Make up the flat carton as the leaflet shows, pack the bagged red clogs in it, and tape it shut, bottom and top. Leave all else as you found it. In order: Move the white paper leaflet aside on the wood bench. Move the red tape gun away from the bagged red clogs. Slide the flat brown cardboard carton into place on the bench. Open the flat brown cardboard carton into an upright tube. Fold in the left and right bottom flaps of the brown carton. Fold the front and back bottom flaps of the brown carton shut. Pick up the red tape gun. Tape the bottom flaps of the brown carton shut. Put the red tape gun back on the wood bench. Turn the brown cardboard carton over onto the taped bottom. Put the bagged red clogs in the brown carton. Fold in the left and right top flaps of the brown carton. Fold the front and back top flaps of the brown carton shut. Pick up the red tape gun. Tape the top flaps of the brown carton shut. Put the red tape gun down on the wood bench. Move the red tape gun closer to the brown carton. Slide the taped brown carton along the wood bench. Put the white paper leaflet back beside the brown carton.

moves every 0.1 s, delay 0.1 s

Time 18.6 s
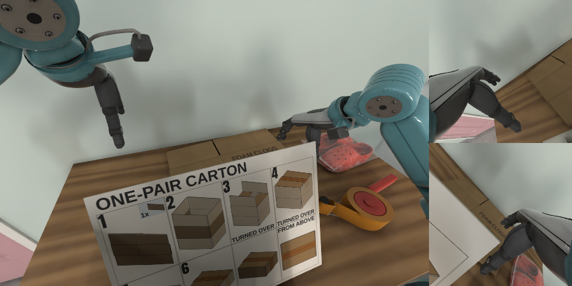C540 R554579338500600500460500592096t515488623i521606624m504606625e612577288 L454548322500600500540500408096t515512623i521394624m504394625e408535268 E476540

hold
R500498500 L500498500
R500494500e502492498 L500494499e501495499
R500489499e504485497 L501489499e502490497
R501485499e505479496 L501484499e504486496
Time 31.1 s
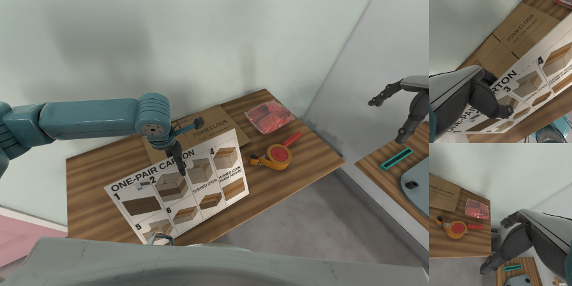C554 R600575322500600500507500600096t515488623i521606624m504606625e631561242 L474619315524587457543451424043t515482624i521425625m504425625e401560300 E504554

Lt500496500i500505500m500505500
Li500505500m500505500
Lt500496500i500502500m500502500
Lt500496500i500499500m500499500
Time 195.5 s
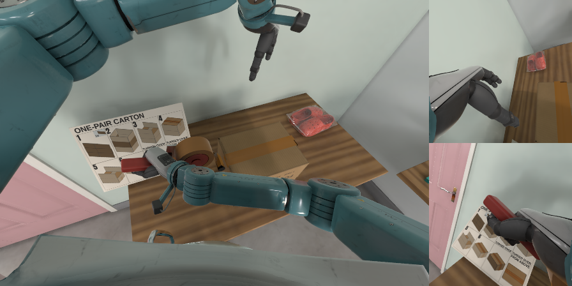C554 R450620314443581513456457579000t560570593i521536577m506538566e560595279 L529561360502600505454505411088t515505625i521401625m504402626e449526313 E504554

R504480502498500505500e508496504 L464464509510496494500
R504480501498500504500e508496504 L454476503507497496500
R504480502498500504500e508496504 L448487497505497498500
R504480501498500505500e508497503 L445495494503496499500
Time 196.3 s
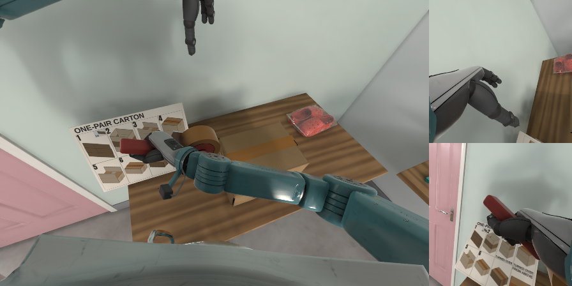C554 R453602315428569508464454581000t560570593i521536577m506538566e567593280 L489545360510597524465526410088t515505625i521401625m504402626e410522307 E504554

R537471504496500511500e539495495 L483504494
R546470506495500513500e546494491 L495505494
R546470506495500514500e545492489 L496505494
R544471506495500514500e543490487 L493504494
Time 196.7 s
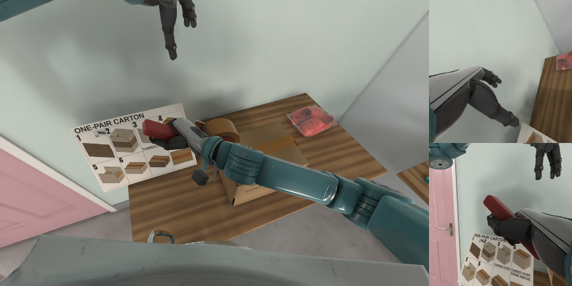C554 R468590317416555504473454585000t560570593i521536577m506538566e581592277 L482546358509596525466526410088t515505625i521401625m504402626e401524302 E504554

R544472506496500513500e541489485 L492504493
R545473507496500513500e539488483 L494503493
R546474508495500513500e537486483 L495503494
R548477510496500513500e536483482 L494503494
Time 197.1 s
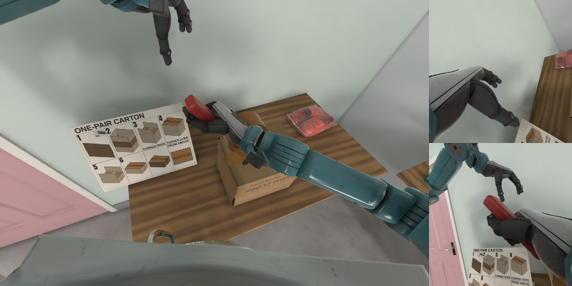C554 R487577320406535501484455588000t560570593i521536577m506538566e598589270 L479548355509596525466526410088t515505625i521401625m504402626e398525301 E504554

R549481512496500512500e534481481 L493504494
R551486515496500511500 L493504494
R552489516496500511500 L494504494
R552491517497500511500e523482484 L494504494
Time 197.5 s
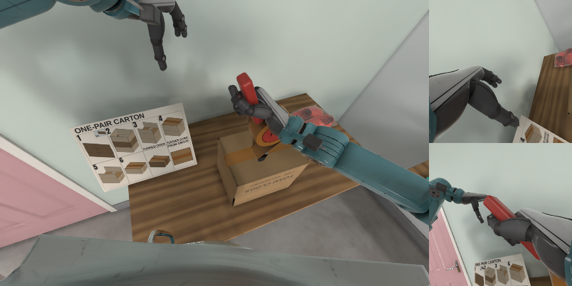C554 R508570325401516499492459591000t560570593i521536577m506537566e612582262 L476550353509597525466526410088t515505625i521401625m504402626e395526299 E504554

R550491517497500511500e518485486 L494504494
R548493515496499510500e515484489 L494504494
R549492515496500510500e514482491 L493503494
R550493516496500510500e511485493 L494504494
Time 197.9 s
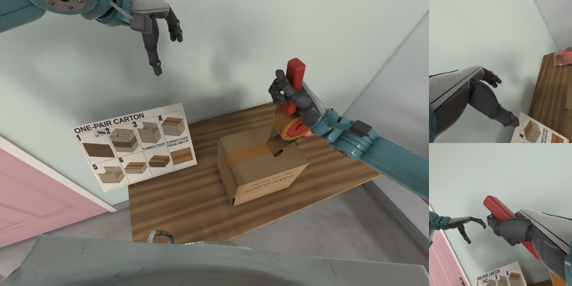C554 R530565332400499498499463593000t560570593i521536577m506537566e621575255 L474551350509597525466526410088t515505625i521401625m504402626e392527296 E504554

R548493517497500510500e508488497 L496507493
R539497516498500507500e504491502 L507520491499497500500
R530501515499500504500e501494505 L520535490499494500500
R526503515499500502500e500495506 L526543489499493501500
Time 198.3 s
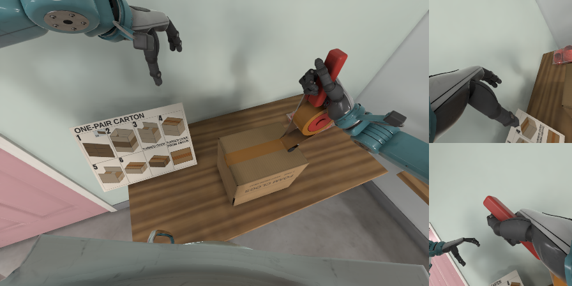C554 R548563339401485499504467594000t560570593i521536577m505537565e624570253 L475557347508597524469526408088t515505625i521401625m504402626e391529296 E504554

R526503515499500502500e499496507 L526544489499493501500
R525502515499501501500e499496508 L526544488498493500500
R524502515499501501500e498498508 L526544487498493500500
R524502514499500501500e497499509 L524544489499493500500
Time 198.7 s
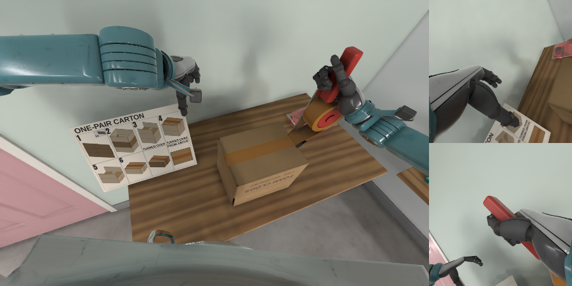C554 R560564345402481499506468595000t560570593i521536577m505537565e624569256 L486576342505597523479523405088t515505625i521401625m504402626e402536304 E504554

R525503514499500502500e496499510 L524543490499494500500
R526504515499500502500e495499512 L526543490498494500500
R525505515499500501500e493501513 L528543490497494501500
R524507515499500501500e491502514 L532541491495495501500
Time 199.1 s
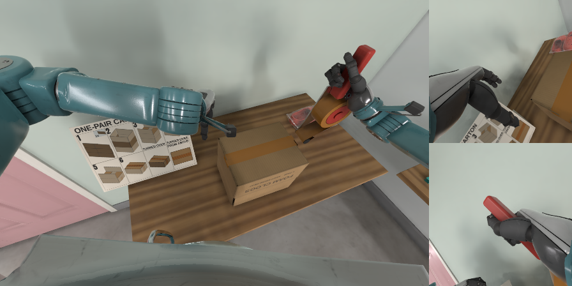C554 R571566351403476499506470595000t560570593i521536577m505537565e622569260 L496595337503598521488521403088t515505625i521401625m504402626e417547310 E504554

R523511513500501501500e490503516 L535538493494496501500
R519518510500501500500e488506515 L537535494492497500500
R514523506e486509514 L537531495491498500500
R508526503e485511514 L534529497491498500500
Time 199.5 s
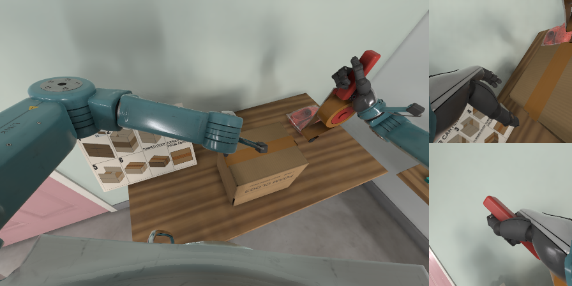C554 R580572356403474500508471595000t560571593i521536577m505537565e617571267 L511611334501599510493510401088t515505625i521401625m504402626e434557312 E504554

R503528501e484512514 L528529498493498500500
R500529500500500499500e482513514 L518528498495499500500
R498529499e480512515 L509527498
R497527499e476511517 L503526499
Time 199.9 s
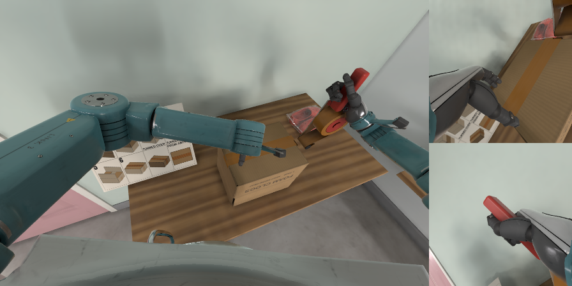C554 R581584357404474500508471595000t560571593i521536577m505537565e609576272 L522623333500600500496500400088t515505625i521401625m504402626e447563309 E504554

R497526499e467509523 L501523501
R497518499e472505521 L500516501
R498507500e486501511
R500500500e498500504
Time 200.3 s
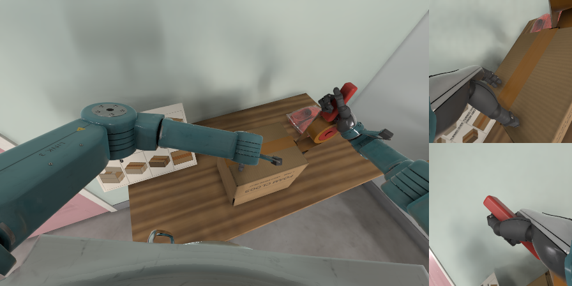C554 R580594356404474500508471595000t560571593i521536577m505537565e597580280 L522632333500600501495501400088t515505625i521401625m504402626e449568307 E504554

Re502500501
hold
hold
hold
R491499500501498499500 L500503500499499500500
